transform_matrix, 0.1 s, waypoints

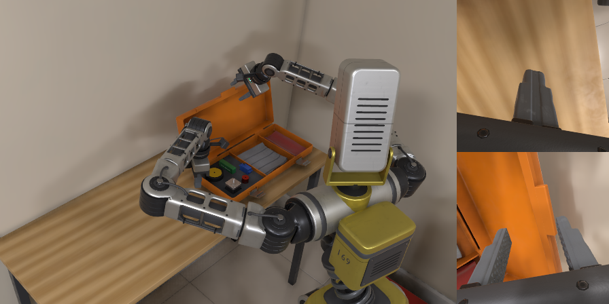R 689 -64 276, 63 18 -75, 73 18 66, 50. L 440 226 148, 0 0 -100, -96 29 0, 0. Base. Camera -612 801 1208, 66 -43 -61, -50 -86 6
right matrix: -0.254 0.731 0.633 0.689 0.967 0.184 0.176 -0.064 0.012 0.657 -0.754 0.276; gripper: 0.050
left matrix: -0.285 -0.958 0.003 0.440 -0.958 0.285 0.000 0.226 -0.001 -0.002 -1.000 0.148; gripper: 0.000
base: 0.000 0.000 0.000

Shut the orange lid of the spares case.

right matrix: -0.271 0.716 0.644 0.703 0.963 0.199 0.184 -0.059 0.003 0.670 -0.743 0.276
left matrix: -0.292 -0.957 -0.003 0.440 -0.957 0.292 -0.002 0.226 0.003 0.002 -1.000 0.148
